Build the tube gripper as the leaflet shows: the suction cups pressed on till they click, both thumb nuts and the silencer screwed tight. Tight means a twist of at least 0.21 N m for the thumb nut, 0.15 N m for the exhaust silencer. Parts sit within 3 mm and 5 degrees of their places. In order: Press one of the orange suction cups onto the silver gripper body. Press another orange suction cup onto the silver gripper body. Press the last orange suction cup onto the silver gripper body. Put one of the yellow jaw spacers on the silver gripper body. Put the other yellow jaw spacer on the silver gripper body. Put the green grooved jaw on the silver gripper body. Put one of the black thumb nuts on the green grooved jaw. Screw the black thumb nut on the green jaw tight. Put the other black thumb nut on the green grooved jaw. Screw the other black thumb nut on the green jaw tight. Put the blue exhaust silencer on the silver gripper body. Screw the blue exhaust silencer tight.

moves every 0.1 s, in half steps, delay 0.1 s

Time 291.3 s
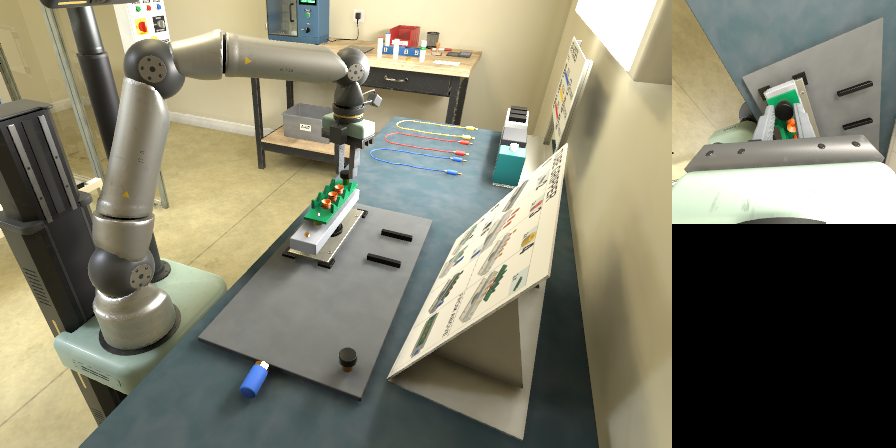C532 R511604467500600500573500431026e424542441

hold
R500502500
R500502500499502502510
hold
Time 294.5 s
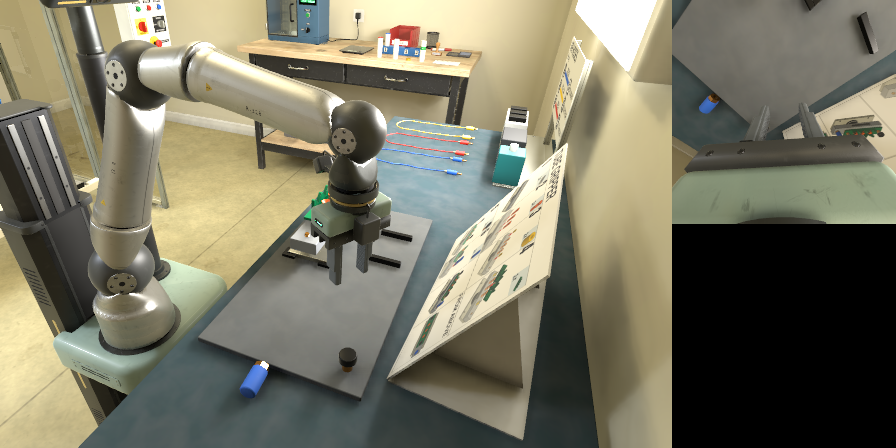C532 R509605375500600501580500560042e428539416

R500522427500464500500
R498528426500464500500
R499534429498468499500
R500536450498478499500
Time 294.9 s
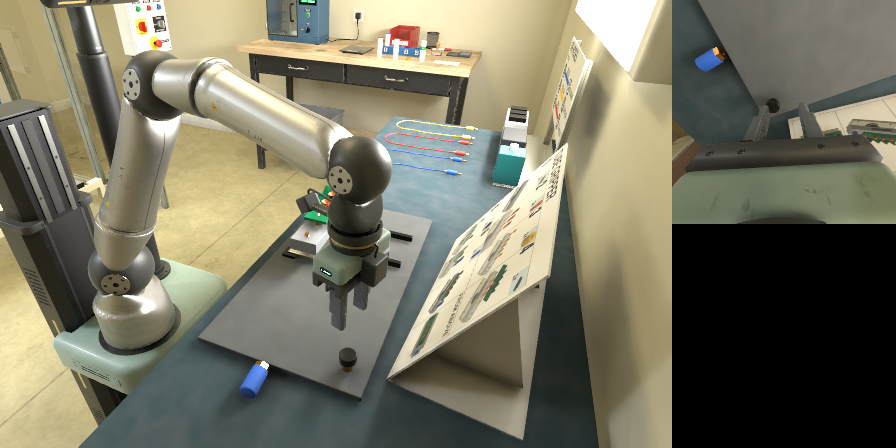C532 R509610358500600500560500580042e436542412

R501536473500490500500
R500522490500496500500e513506502
hold
R499500502
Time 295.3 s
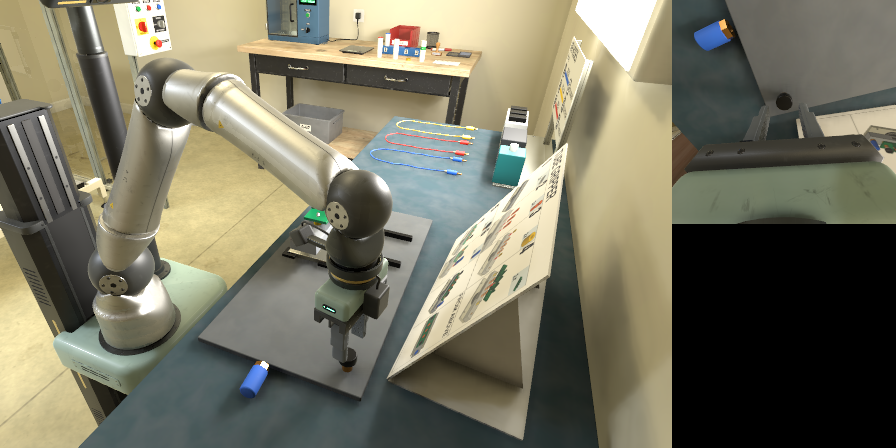C532 R509616352500600500554500584042e441544410

hold
R500502500
R500514500
R499528502
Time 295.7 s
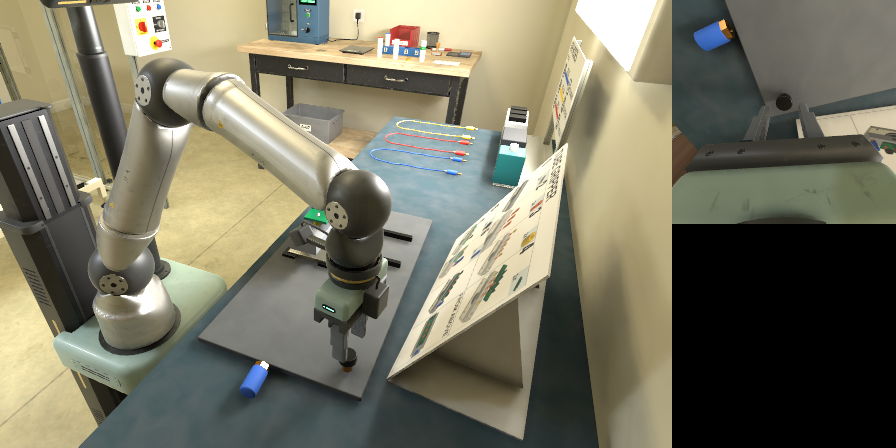C532 R509617352500600500554500584042e441544410

R500532500
R500526500
R500516500
hold
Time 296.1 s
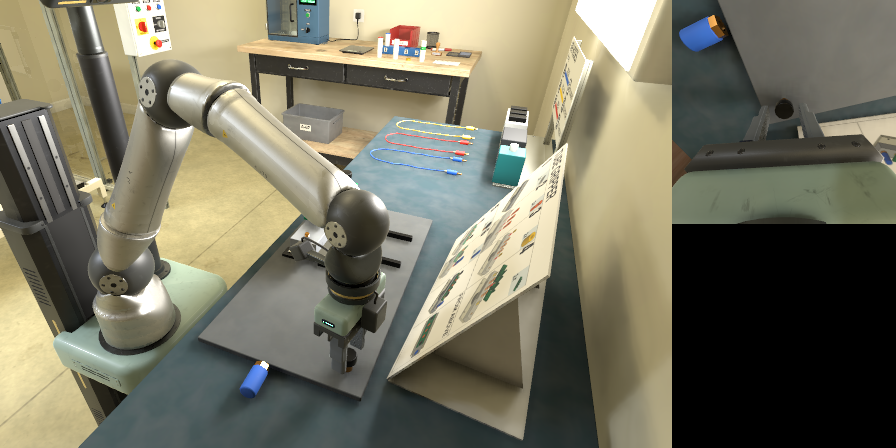C532 R509623353500600500554500584042e442544410

hold
R500500500500500500472
hold
hold
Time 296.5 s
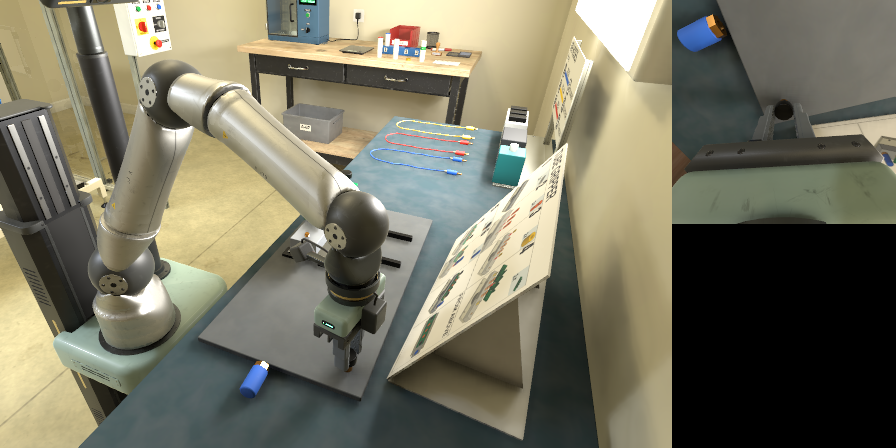C532 R509623353500600500554500584026e442544410

hold
R500496500
R500482500
R499464504500498500500
R497448518500488500500
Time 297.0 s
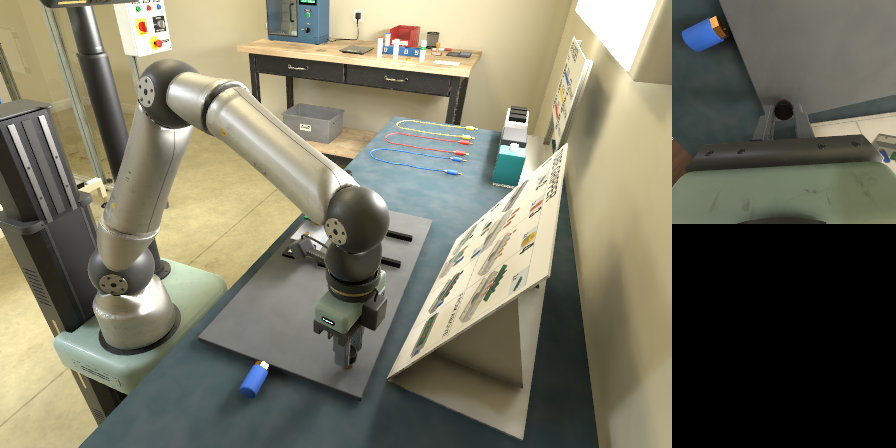C532 R509621353500600500554500584026e442544410

R495442534500478500500
R491448548500472500500
R489456557500468500500
R489464564500466500500
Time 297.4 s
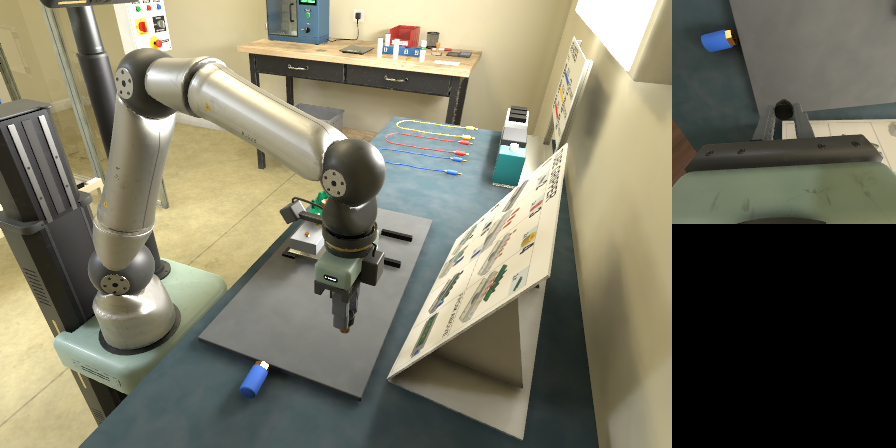C532 R508610359500600500541500591026e434541411

R489470567500466500500
R488474569502466501500
R487478570502466501500
R487480570500464500500
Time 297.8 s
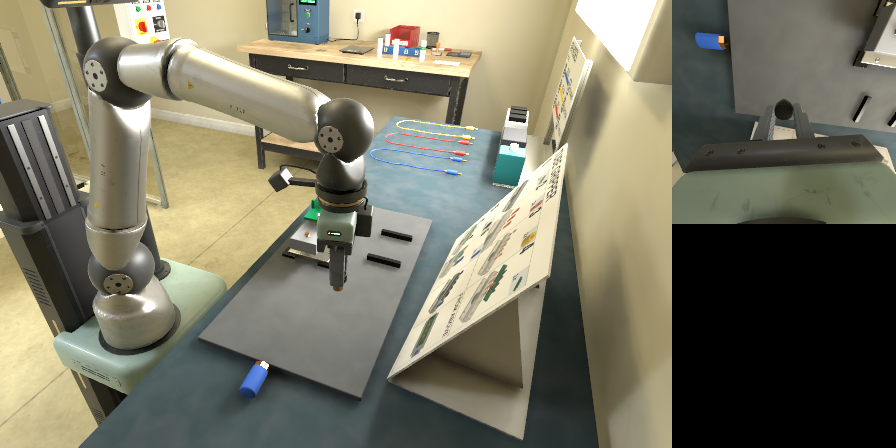C532 R505602376500600500512500599026e423537412

R487482570500464500500
R488484572500466500500
R487488573502466501500
R487490573502466501500
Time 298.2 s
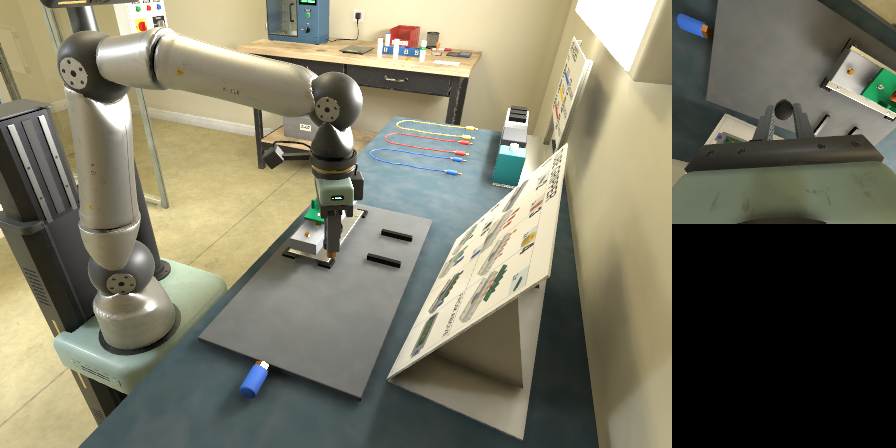C532 R502599392500600500485500599026e414535411

R488490572500466500500
R487492573500466500500
R487494573500466500500
R487496573500466500500
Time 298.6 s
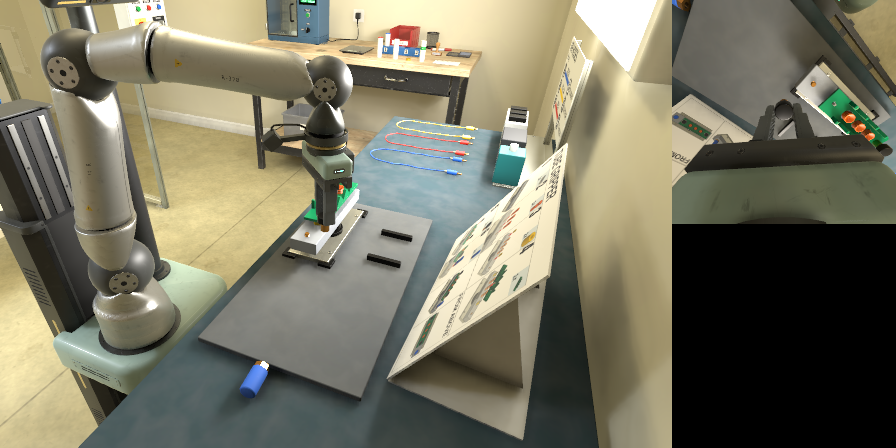C532 R499597409500600500459500591026e409535411

R487500573502466501500
R488506572502468501500
R488510566500472500500
R492516547500482500500
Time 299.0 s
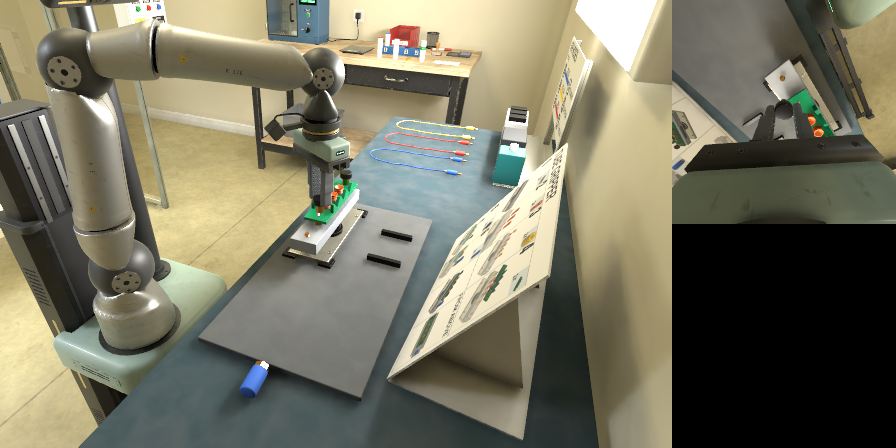C532 R497597425500600500437500578026e407535412

R497520528500492500500
R499514512
hold
R500500500
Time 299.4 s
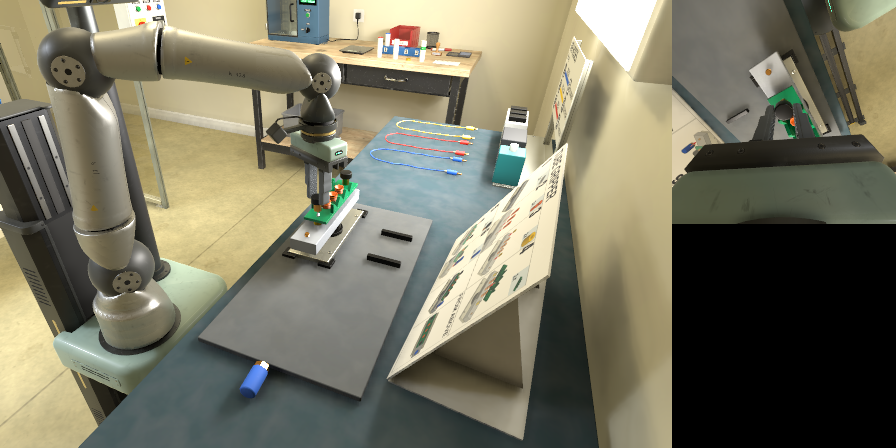C532 R496600430500600500433500574026e407535412

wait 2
R500504500
R502508501
R502510501
R500510500
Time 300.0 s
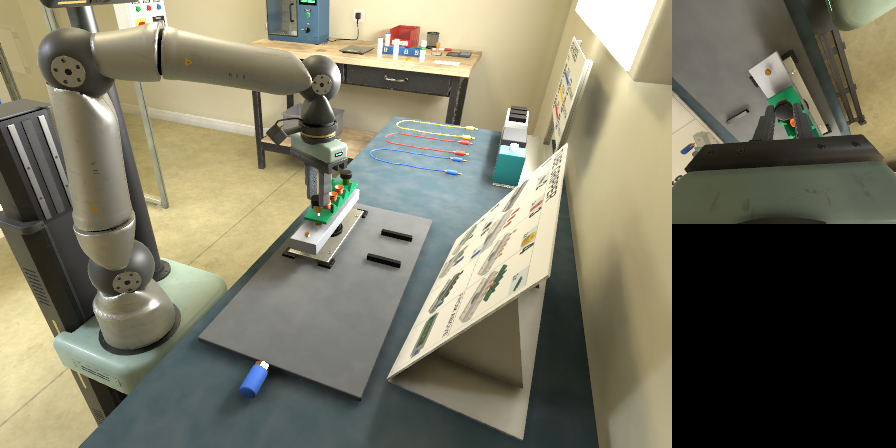C532 R496601430500600500433500574026e407535412

R500508500
R500506500
R500504500
hold
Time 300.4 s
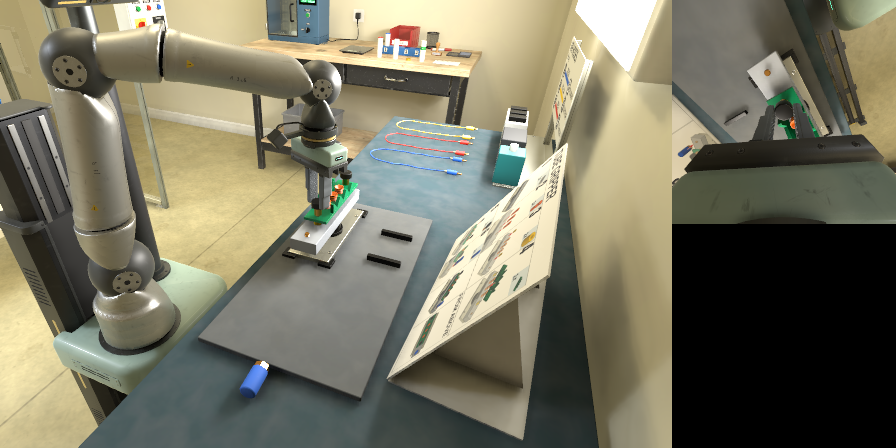C532 R496603430500600500433500574026e408535413

hold
R500504500500542500500
R500504500500584500500
R500504500500598500500
R500504500500600500500
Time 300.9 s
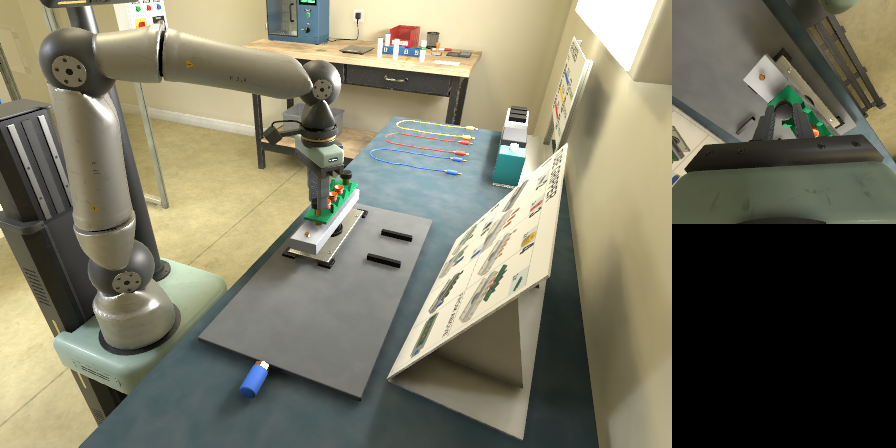C532 R496603430500600500459500591026e408535413

R500504500500600500500
R500504500500600500500
R499504502500600500500
R499502502500602500500
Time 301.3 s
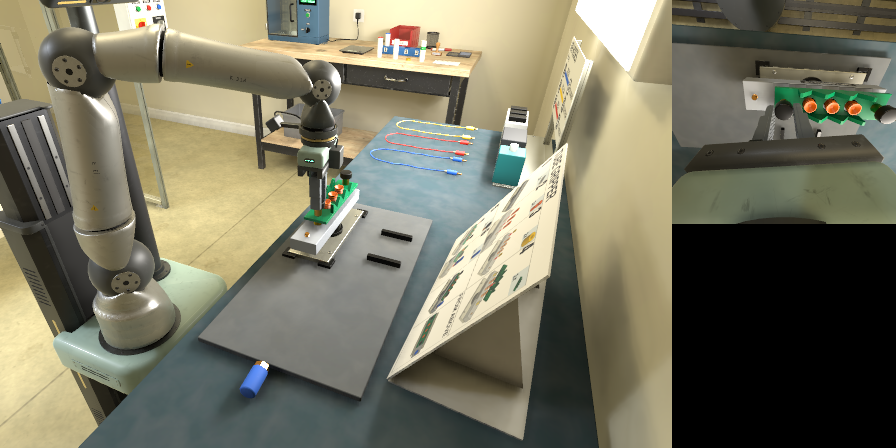C532 R496603430500600500533500594026e408535413

R499502502500600500500
R499502502500600500500
R499502502500600500500
R500502503500600500500
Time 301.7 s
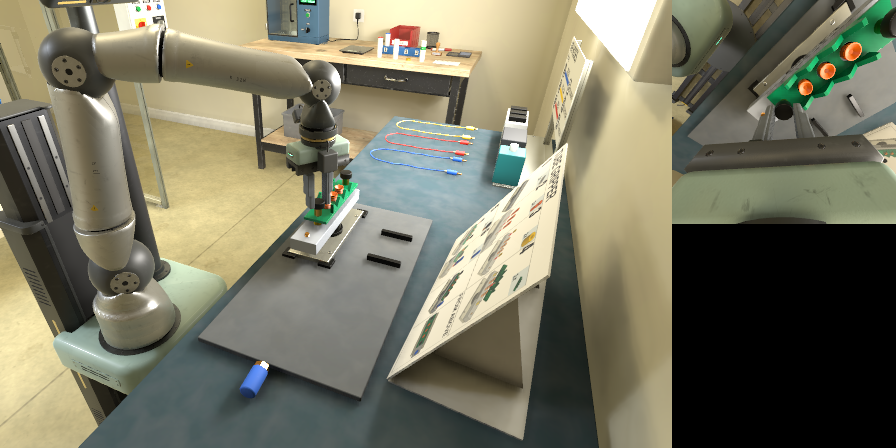C532 R496603430500600500590500544026e407535413

R500502503500600500500
R500502503500600500500
R502502501501600498500
R502502501501600498500
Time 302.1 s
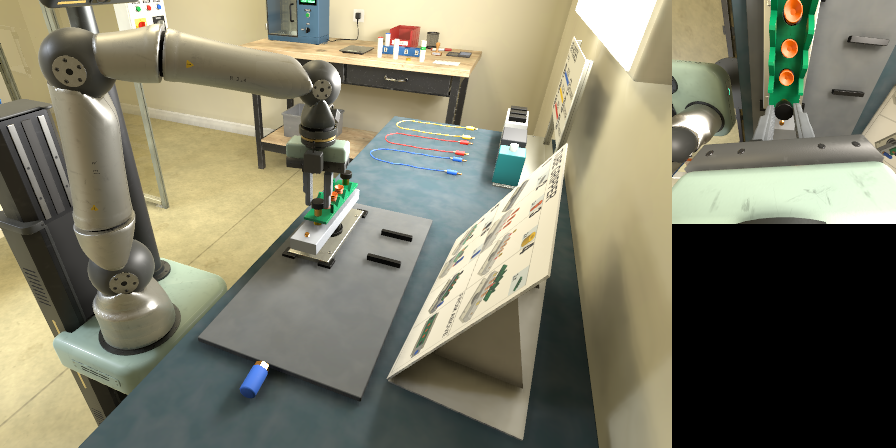C532 R496603430500600499595500469026e408535413

R502502501500600500500
R502502501500592500500
R502502501500556500500
hold
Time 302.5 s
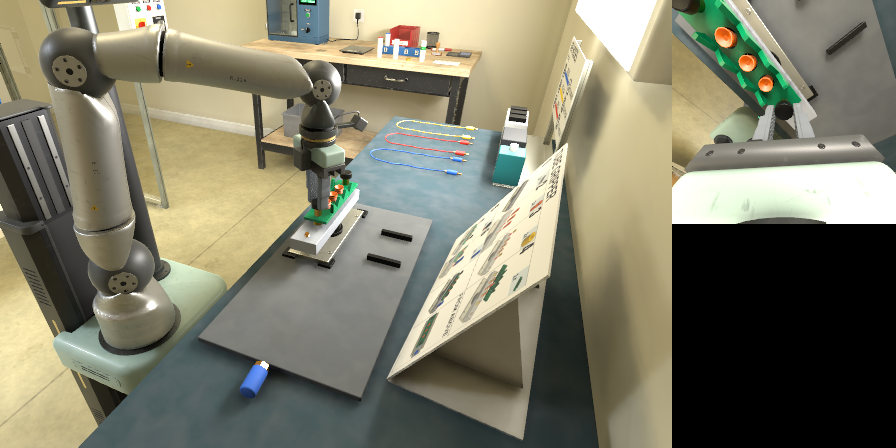C532 R496603430500600500549500413026e408535413

hold
hold
R502502501501500498510
hold
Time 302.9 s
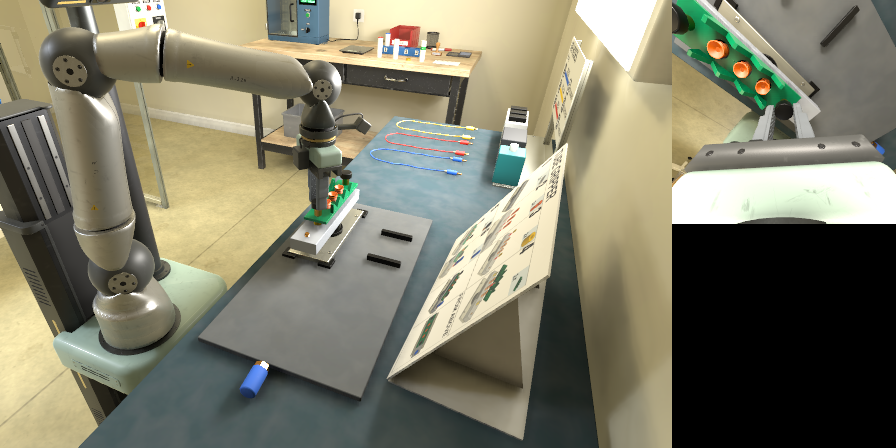C532 R496603430499600500542500409026e408535413

R502502501500500500500
hold
R500500500500476500500
R500500500500432500500
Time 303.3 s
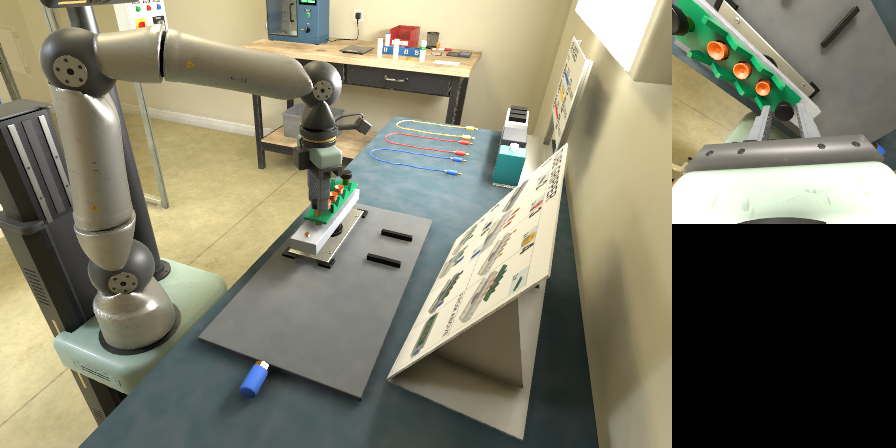C532 R496603431500600500544500410036e408535413

R500500500500402500500
R500500500500394500500
R498500499500392500500
R498500499500392500500
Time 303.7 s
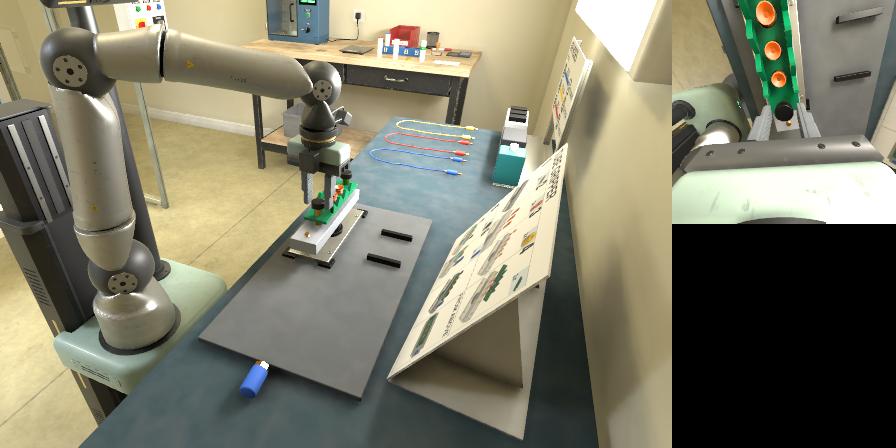C532 R496603431500600500593500463036e408535413

R500500500500394500500
R500500500500392500500
R500498500500392500500
R500498500500394500500
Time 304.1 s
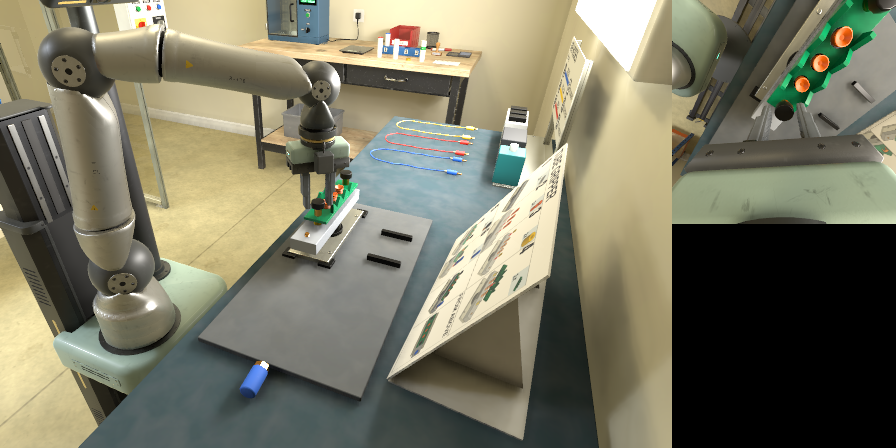C532 R495603430500600500590500544036e407535413

R500500500500394500500
R500500500500392500500
R500500500500392500500
R500500500500392500500
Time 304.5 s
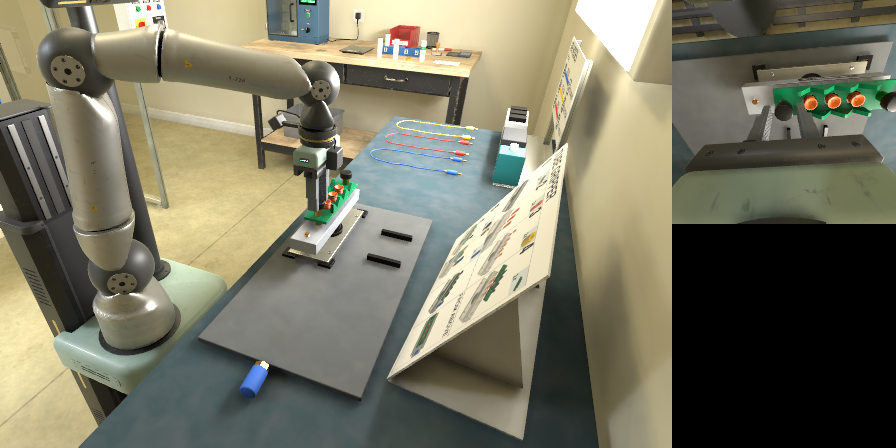C532 R496603430501600500538500593036e407535413

R500500500499392502500
R500500500499394502500
R500500500500394500500
R500500500500394500500
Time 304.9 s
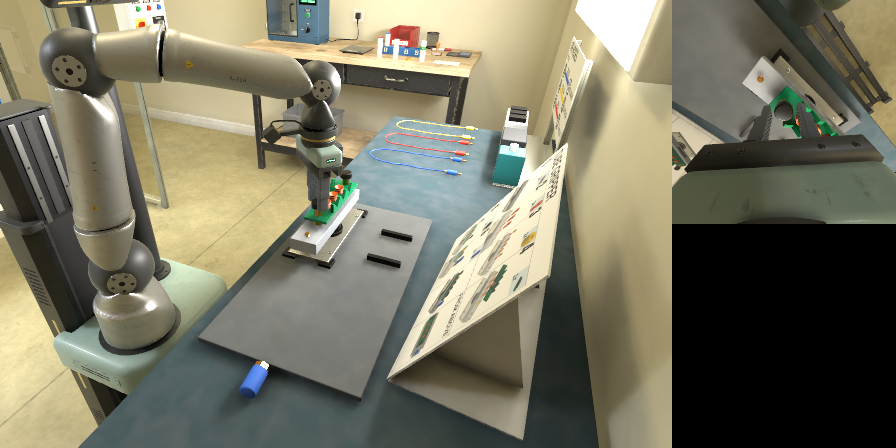C532 R496603430500600500457500590036e407535413

R500500500500392500500
R500500500500392500500
R500500500500394500500
R500500500500392500500
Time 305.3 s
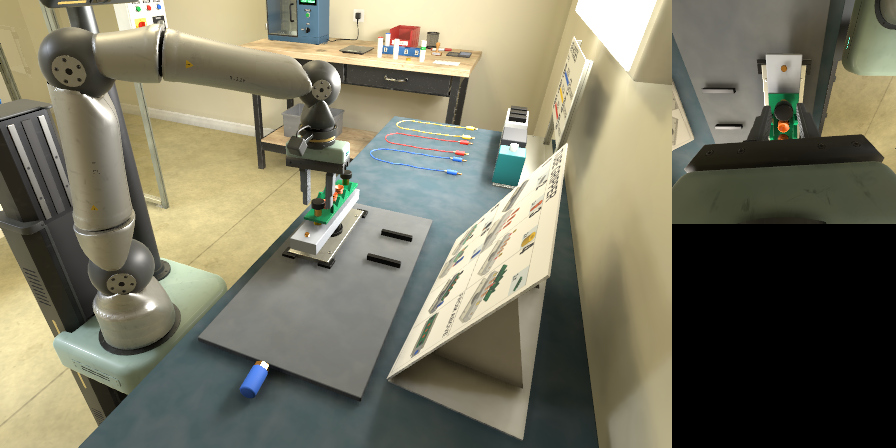C532 R495603430500600500402500519036e407535413

R500500500500392500500
R500500500500392500500
R500500500500394500500
R500500500500394500500
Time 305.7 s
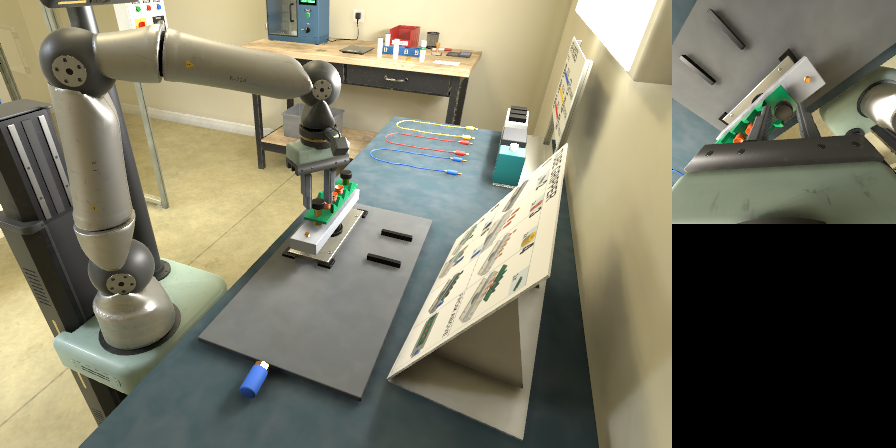C532 R496603430500600500420500440036e407535413

R500500500500394500500
R500500500500392500500
R500500500500416500500
R500500500500462500500
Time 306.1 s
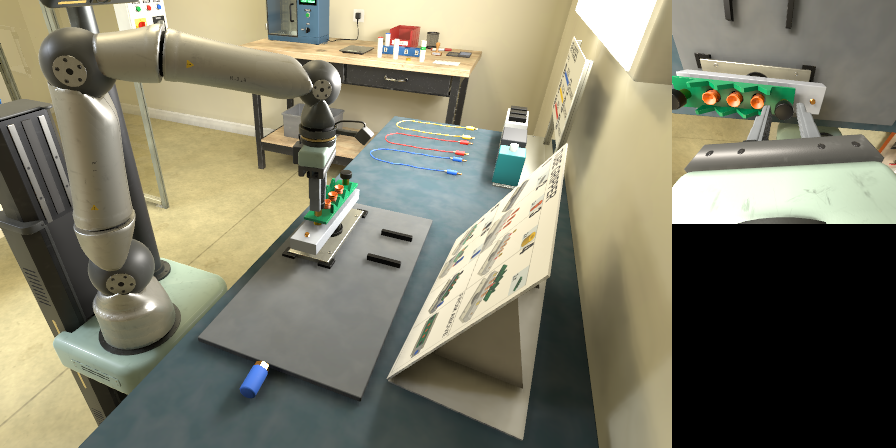C532 R495603430500600500488500401036e407535413

hold
hold
R501500498500500500478
hold
R500500500
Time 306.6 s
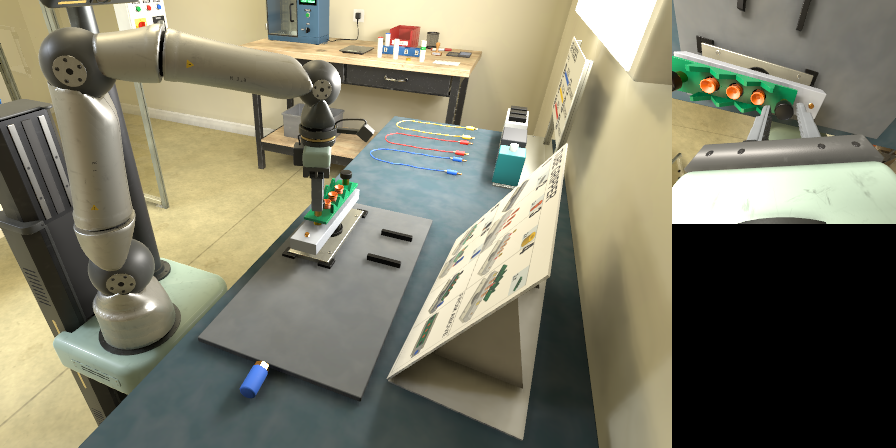C532 R496603430500600500497500400036e408535413

hold
R500500500500526500500
R500500500500570500500
R500500500500598500500
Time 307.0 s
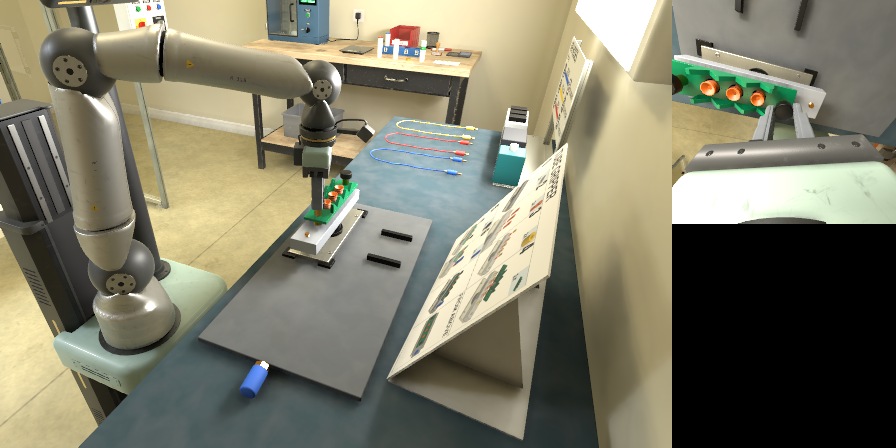C532 R496603430500600500489499401026e408535413

R500500500500606500500
R500500500500608500500
R500500500500608500500
R500500500500606500500
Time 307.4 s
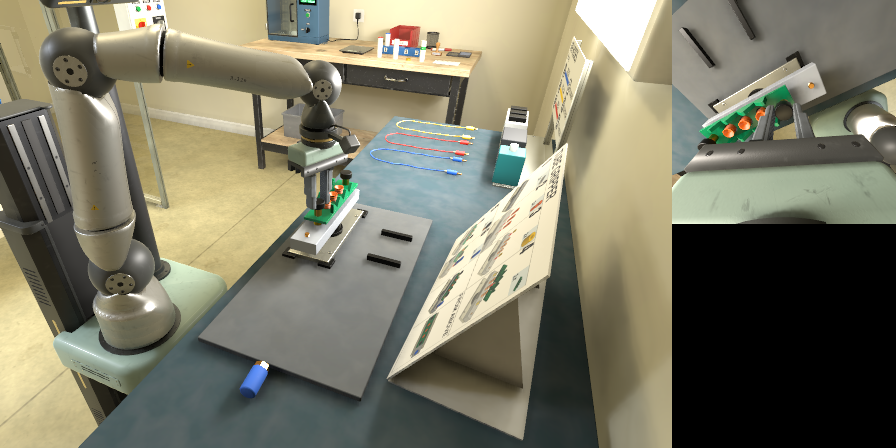C532 R496603430499600500421500438026e408535413

R500500500500608500500
R500500500500608500500
R500500500500606500500
R500500500500608500500
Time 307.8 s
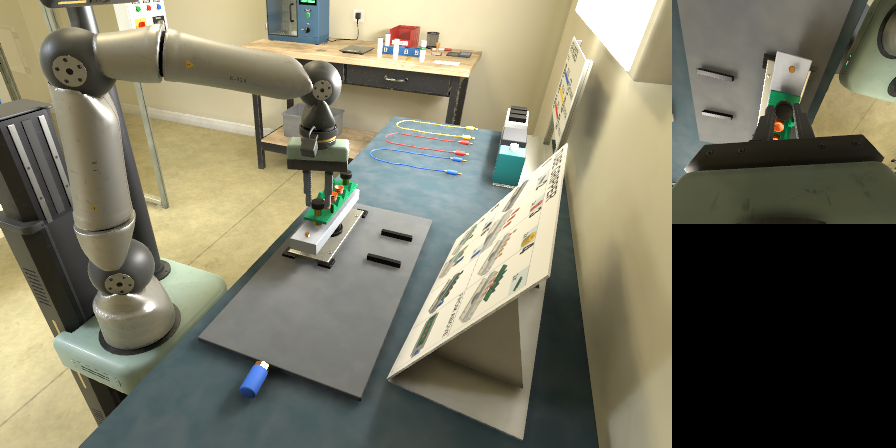C532 R496603430500600500401500516026e408535413

R500500500500608500500
R500500500500608500500
R500500500500608500500
R500500500500608500500
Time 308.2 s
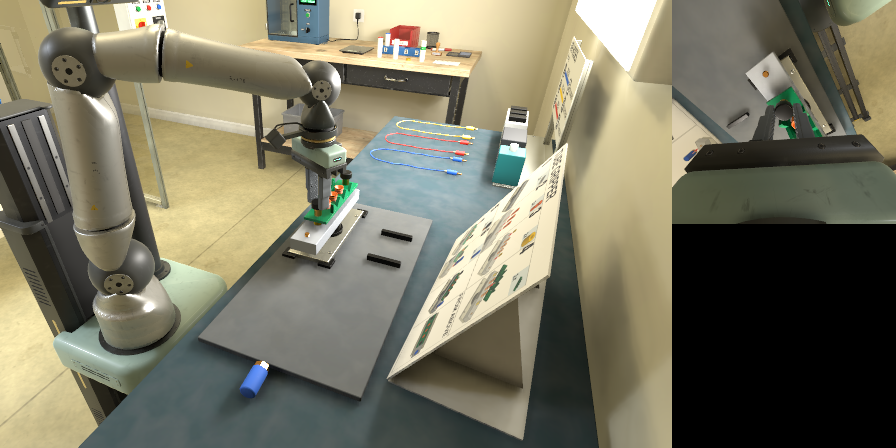C532 R496603430500600500446500584026e407535413

R500500500500608500500
R500500500500608500500
R500500500500606500500
R500500500500606500500
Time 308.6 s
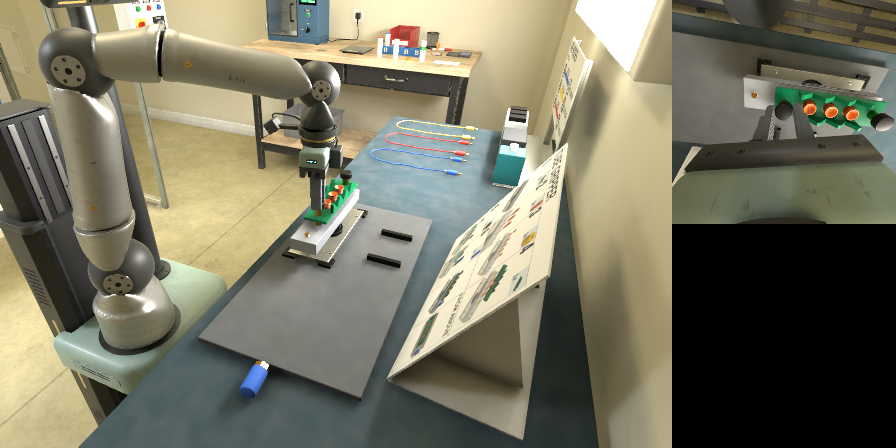C532 R496603430500600500526500597026e407535413

R500500500500608500500
R500500500500608500500
R500500500500608500500
R500500500500608500500
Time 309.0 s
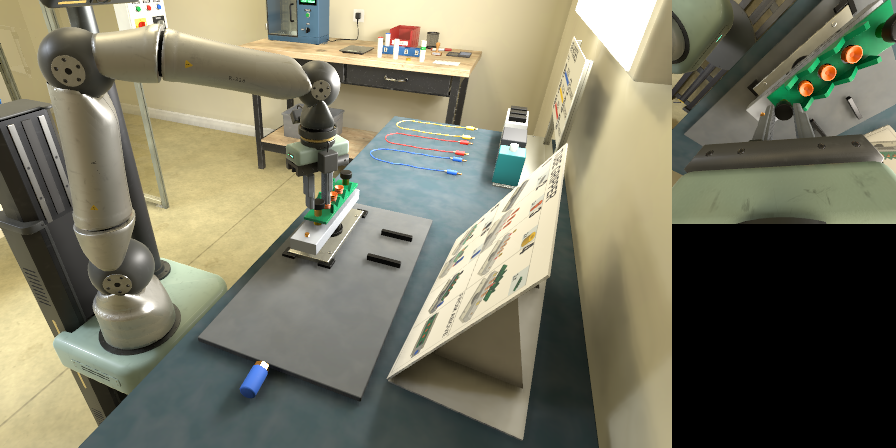C532 R496603430500600500589500547026e407535413

R500500500500608500500
R500500500500608500500
R500500500500608500500
R500500500500608500500
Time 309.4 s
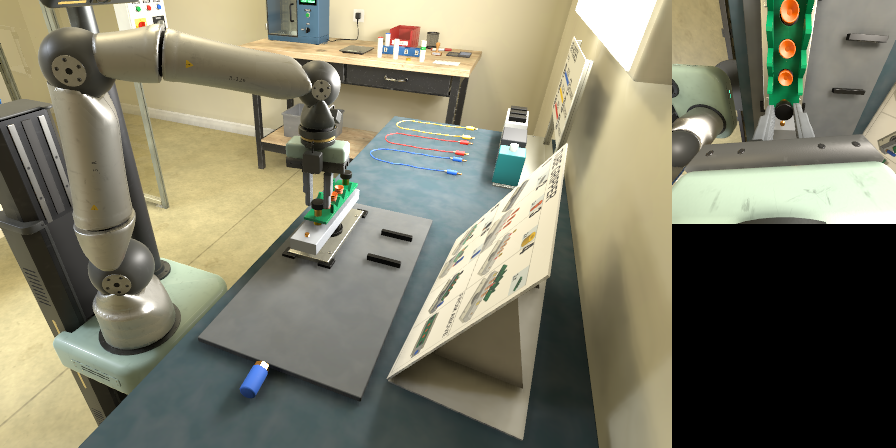C532 R496603430500600500594500466026e407535413

R500500500500608500500
R500500500500582500500
R500500500500538500500
hold
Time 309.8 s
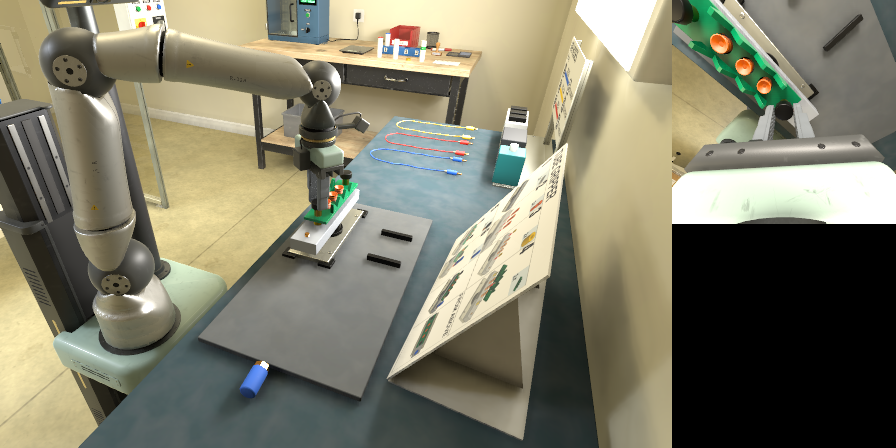C532 R496603430500600499545500411026e407535413

hold
R500500500500500500510
hold
hold
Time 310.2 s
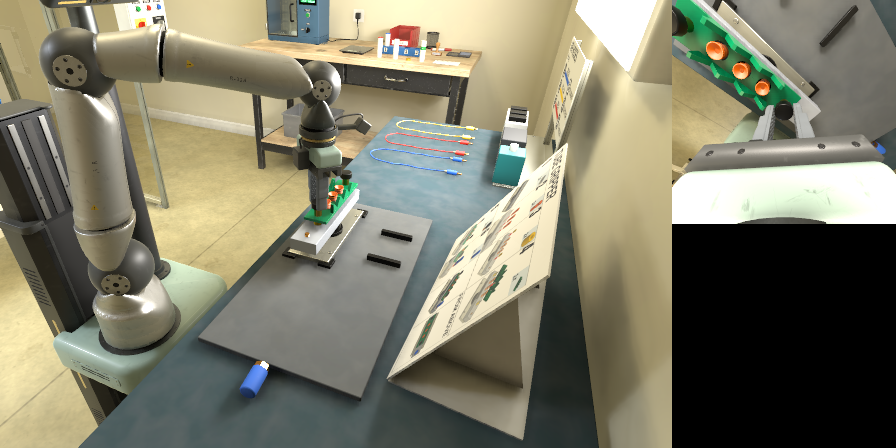C532 R496603430500600499541500409033e407535413

hold
R500500500500492500500
R500500500500454500500
R500500500500414500500
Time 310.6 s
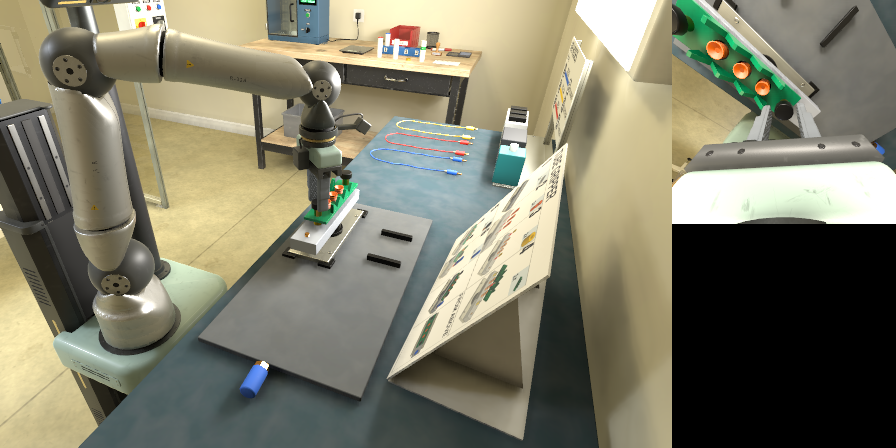C532 R496603430500600499543500410036e407535413

R500500500500396500500
R500500500500392500500
R500500500502392501500
R500500500502392501500
